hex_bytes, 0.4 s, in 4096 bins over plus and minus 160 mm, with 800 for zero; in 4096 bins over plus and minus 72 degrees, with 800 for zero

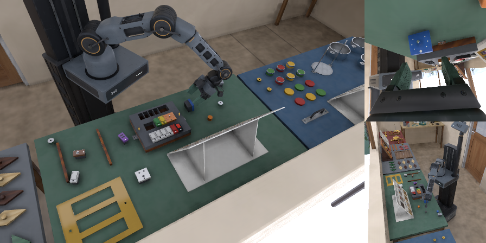R 109 835 828, -65 72 -23, 34 0 -94, 68. Base. Camera 919, 5 78 63, 100 -6 0

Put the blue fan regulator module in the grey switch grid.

82B802833800800800473800800800
